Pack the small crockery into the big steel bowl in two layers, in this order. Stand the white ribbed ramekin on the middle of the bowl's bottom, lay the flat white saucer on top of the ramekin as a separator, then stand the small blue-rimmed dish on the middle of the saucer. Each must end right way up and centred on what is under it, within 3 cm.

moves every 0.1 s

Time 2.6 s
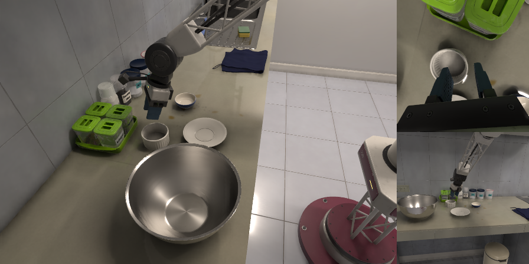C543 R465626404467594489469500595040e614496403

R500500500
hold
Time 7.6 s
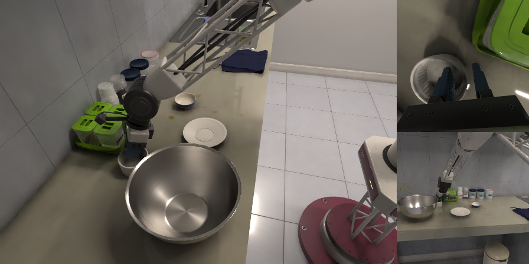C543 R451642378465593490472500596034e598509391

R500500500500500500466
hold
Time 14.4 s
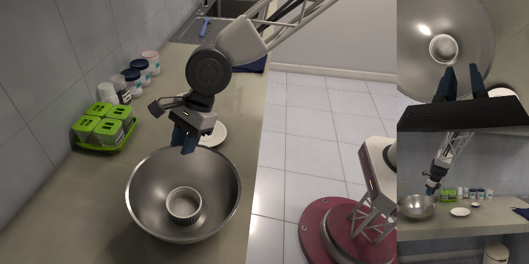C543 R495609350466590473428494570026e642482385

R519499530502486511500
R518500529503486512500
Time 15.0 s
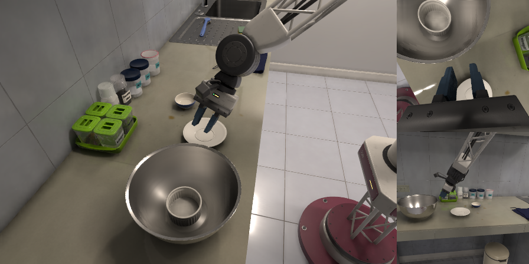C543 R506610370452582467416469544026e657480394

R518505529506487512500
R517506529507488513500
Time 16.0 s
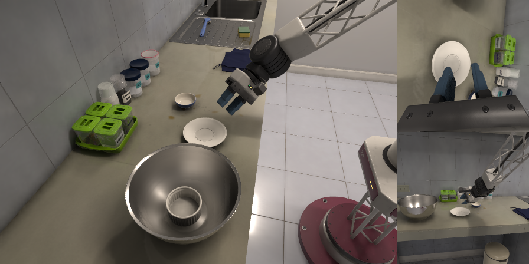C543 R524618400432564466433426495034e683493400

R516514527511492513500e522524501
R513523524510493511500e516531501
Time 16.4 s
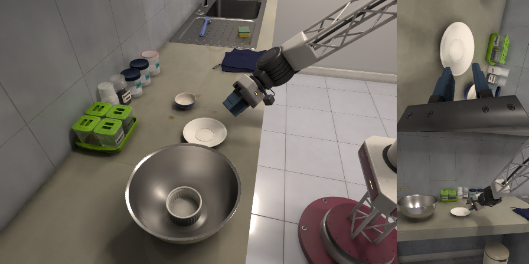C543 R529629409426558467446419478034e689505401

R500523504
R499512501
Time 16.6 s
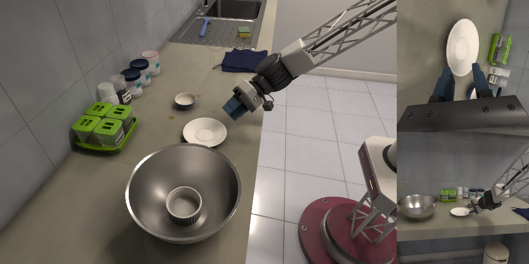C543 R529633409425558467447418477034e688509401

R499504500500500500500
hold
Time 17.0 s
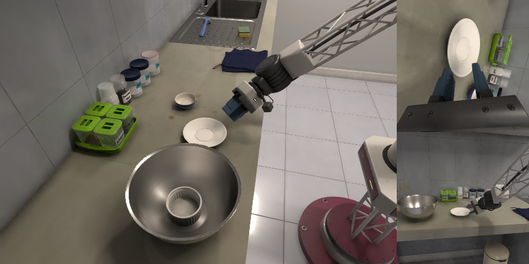C543 R528634409425557467448418477034e688510401

R496516498
R494521497
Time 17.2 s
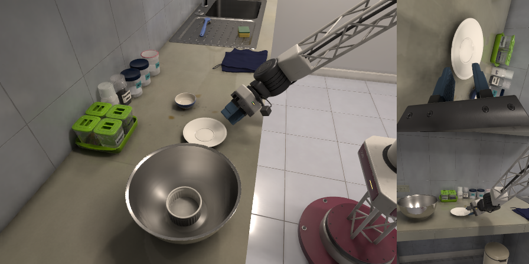C543 R527638409425558467447418477034e686512401

R492520496
R490514495
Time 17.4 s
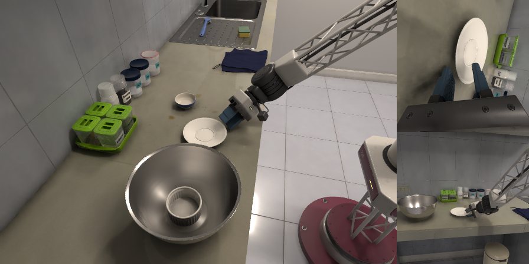C543 R525642408425558467447418477034e683514402

R488507495
R488503495
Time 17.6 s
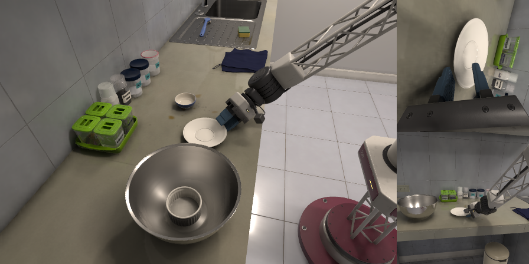C543 R523643407425558467447418477034e681516402

R489502495
R493500497
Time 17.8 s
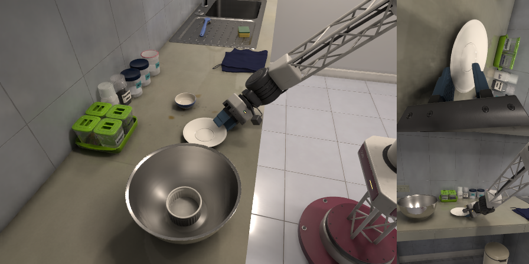C543 R520643406425557467447418477034e679516402

hold
R500500500
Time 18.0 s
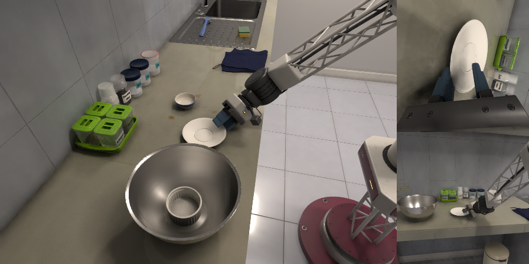C543 R520643406425557467447418477034e678517402

R500500500500500500466
hold
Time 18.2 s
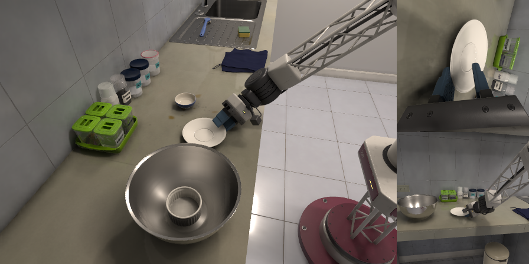C543 R520643406425558467447418477034e678517402

hold
hold
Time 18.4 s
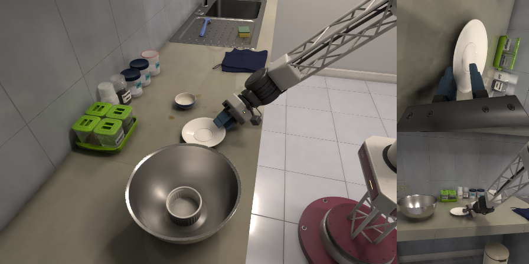C543 R520643406425558467447418477018e678517402

hold
hold
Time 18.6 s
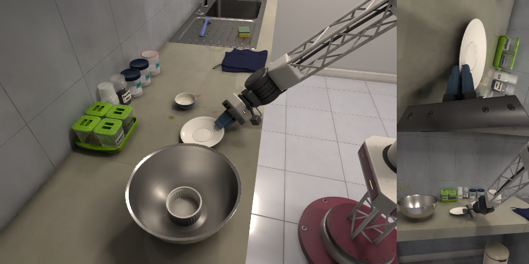C543 R520643406425557467448418477003e678517402

hold
hold
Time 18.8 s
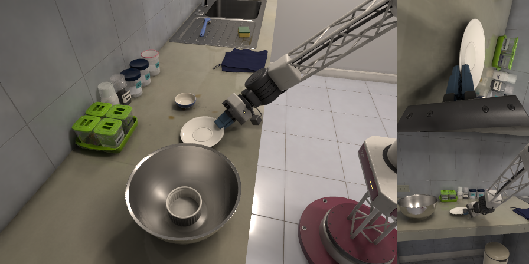C543 R520643406424556466449417477003e679517402

hold
hold
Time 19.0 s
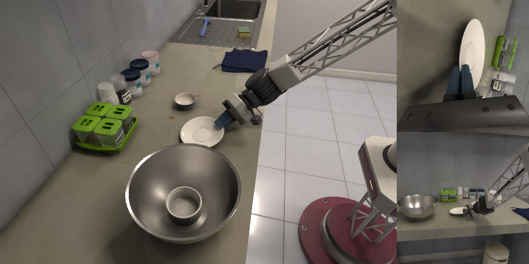C543 R520643406424556466449417477003e679518402

R501493500
R500482499
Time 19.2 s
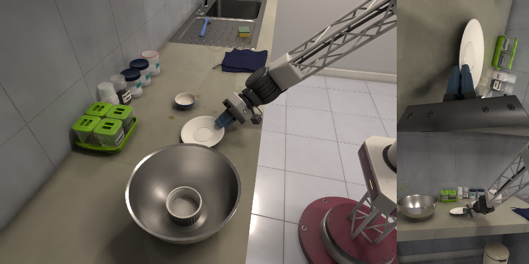C543 R520641406425557467448418477003e679517402

R497467495500499499500
R496459490500498500500
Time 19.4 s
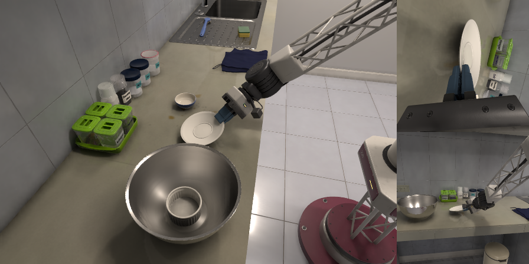C543 R520633404426558466447418476003e680512402

R495461487500498501500
R495470486500498501500
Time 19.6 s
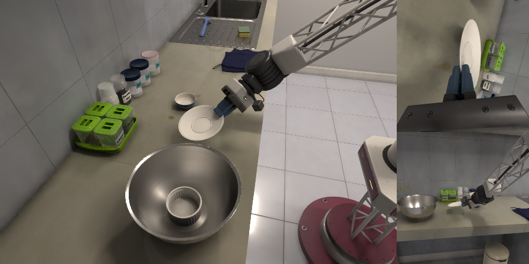C543 R519626401426558465448418475003e682507401

R497485491
R499494497
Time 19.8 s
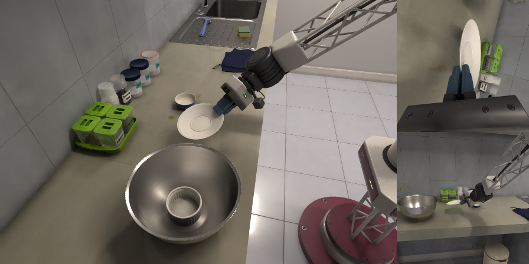C543 R518623400426558465448418475003e683505400

hold
hold
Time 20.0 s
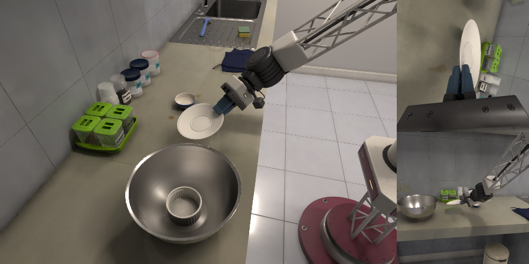C543 R518623400426558465448418475003e683505400

R499492497500500499500
R498482493501501497500
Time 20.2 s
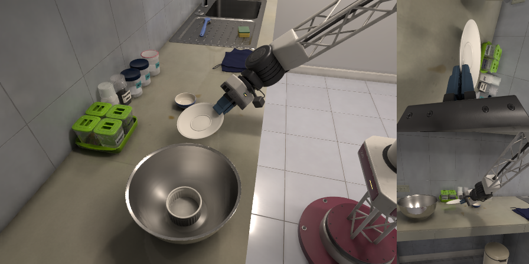C543 R518621399427559465447419475003e683504400

R496469487502501494500
R495461481503501492500e497462496
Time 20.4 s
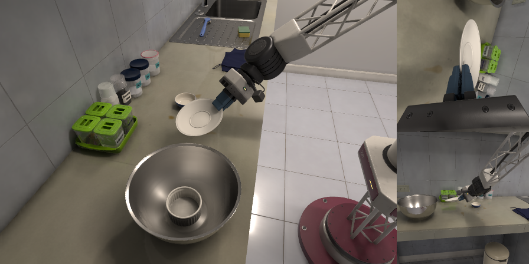C543 R517614396430563467443422474003e682498400

R494458474504500491500e500468495
R492460468504499491500e500477494
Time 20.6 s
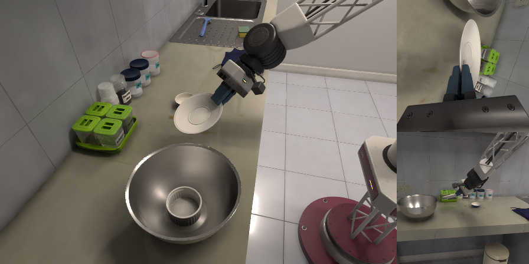C543 R516605390434569469437428471003e682490399

R490465462504497492500e494478493
R489471456504496492500e487479493
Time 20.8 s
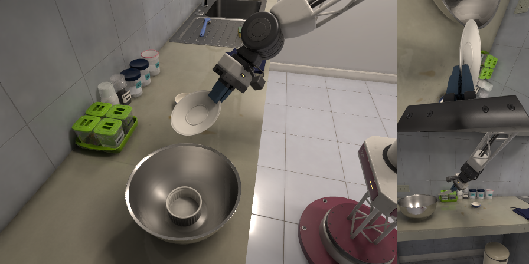C543 R514598381440574470434433468003e681485397

R488480451504495493500
R487486448504494494500
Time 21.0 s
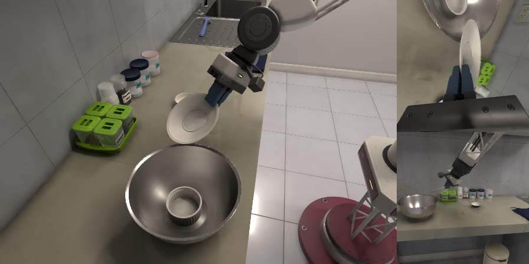C543 R511595371445578470432437463003e677482396

R487493447503493495500
R486497447502493496500
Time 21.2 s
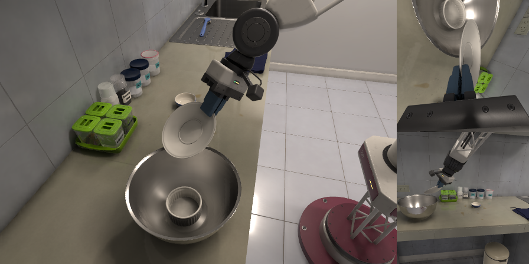C543 R509593359450581469431441458003e673480393

R486503447502493496500
R487508448502493496500
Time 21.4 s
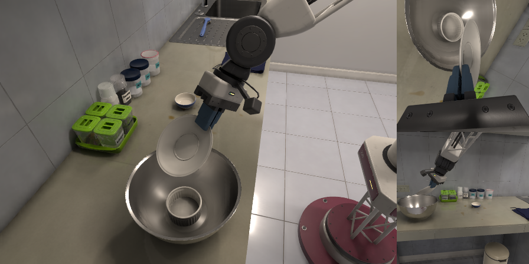C543 R506594348454583469432444453003e667481390

R490521458502494497500
R492534471501496498500
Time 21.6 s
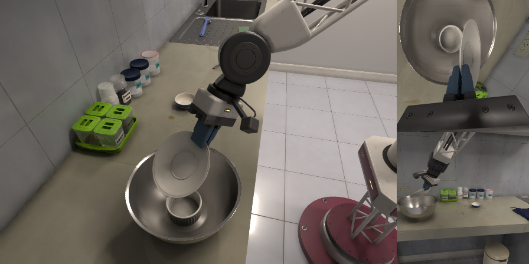C543 R504600340457585468432447450003e661482387

R495543483
R498543491
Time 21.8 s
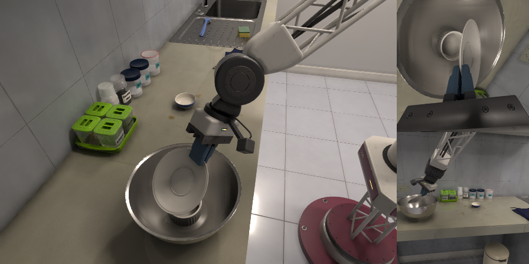C543 R503610336458585468432447449003e655485384

R500534496500499501500
R500524498
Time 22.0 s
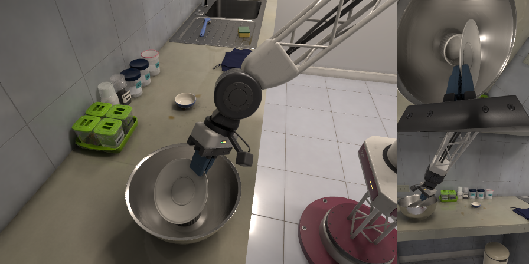C543 R503616336458585468433447448003e651488383

R500516499
R500511500
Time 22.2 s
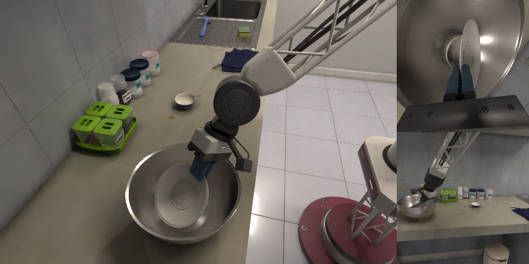C543 R503619335458585468433447448003e650489383

R500506501
hold
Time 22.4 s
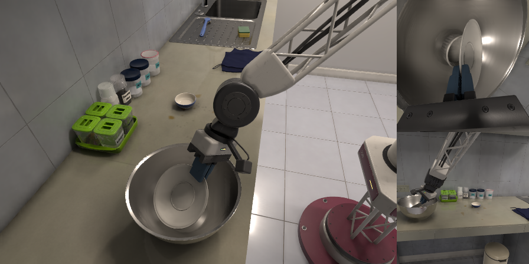C543 R503620336457584467433446448002e649490383

hold
hold
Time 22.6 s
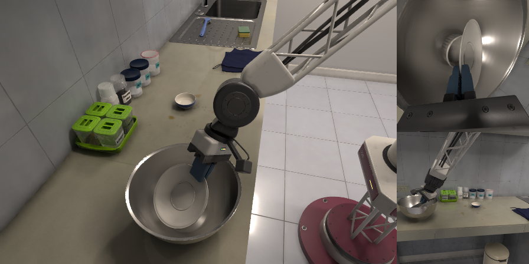C543 R503620336457584467433446448002e649490383

R498503499501500499517
R497505498501500498533
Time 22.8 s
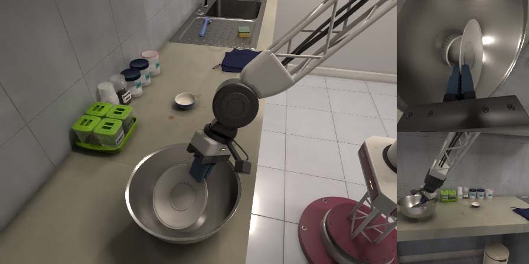C543 R502621335458585467433447448003e649490383

R497506497
R497507498501500499540
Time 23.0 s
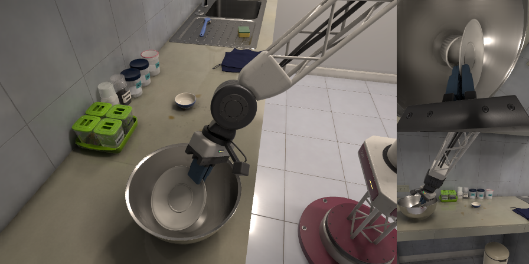C543 R501622335458585467433447448011e648490382

R498507498501500499540
R498504498501500499540
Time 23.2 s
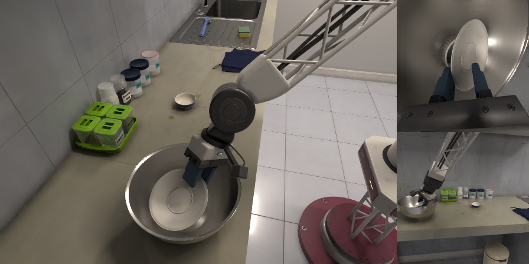C543 R501623334458585468433448448040e646491382

R498503498501500499535
R499503499501500498500
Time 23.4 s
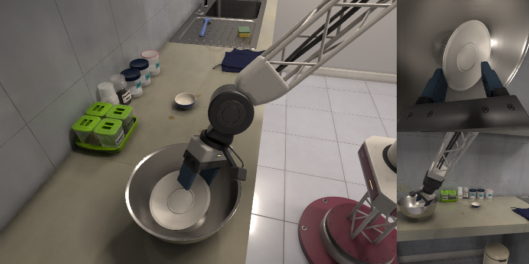C543 R500624334459586469432449447067e645491381

R500507500503500496500
R501512501505501493500
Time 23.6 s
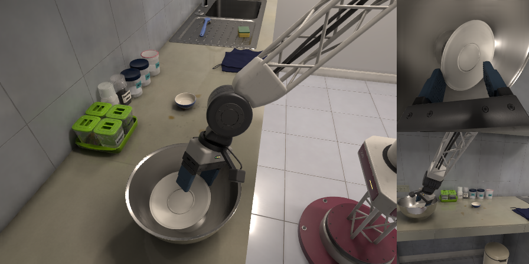C543 R501625334462588471430453446068e644491381

R502514501506500492500
R502514501506500492500
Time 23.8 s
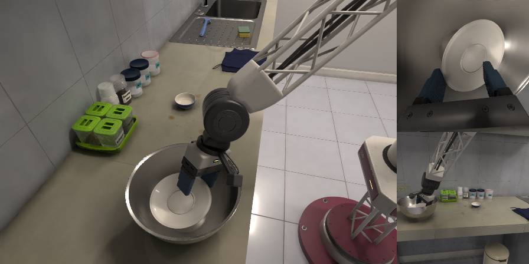C543 R501628335468591475428459444068e641491380

R502513501506500493500
R502512501505500493500
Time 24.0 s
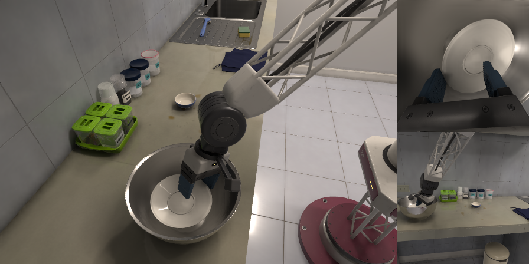C543 R502631335473594479426465443068e638492379

R501507501504500494500
R501503501503500496508
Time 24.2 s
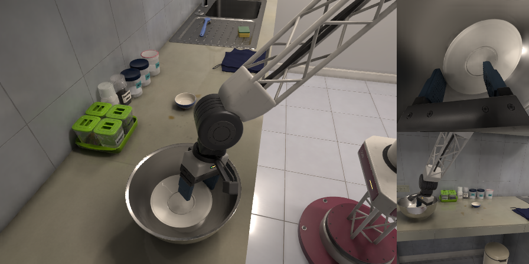C543 R502632335476595482424470442068e636493378

R502495502502500498500
R503488503
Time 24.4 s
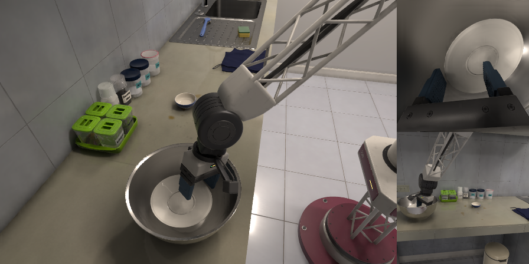C543 R502631336477596483424472442068e636493378

R502480502
R500473500
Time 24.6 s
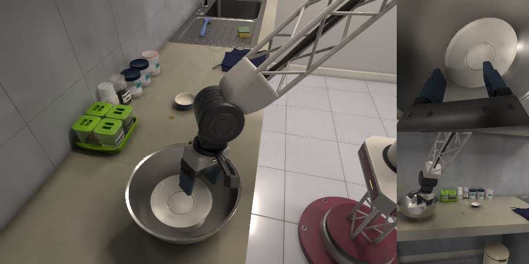C543 R503626336477596483424472442068e638491378

R499465498
R498460498
